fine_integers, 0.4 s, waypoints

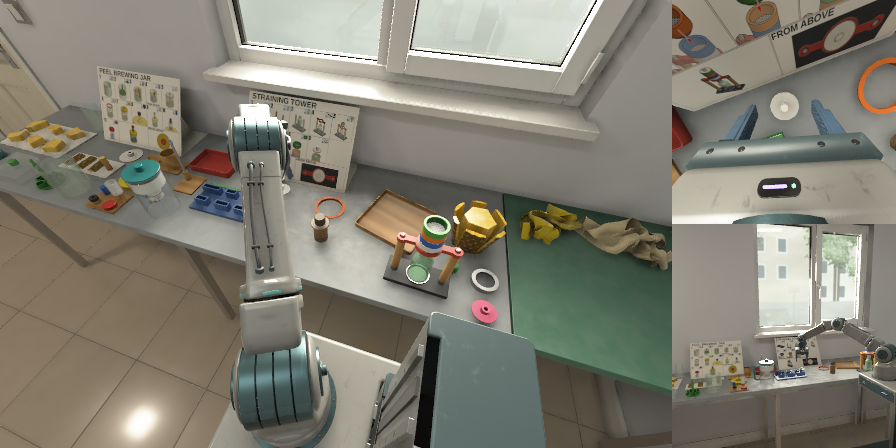R 394 -635 91, -8 -29 -95, -96 26 0, 78. Base. Head -72 49. Camera -52 76 734, 21 -63 -75, -95 -32 0
39412,-63461,9130,17519,-22979,2645,7783,0,0,0,-12482,8498

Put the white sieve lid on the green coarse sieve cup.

39774,-62834,2630,17620,-22913,2644,3925,-7,-1,4,-12476,8497
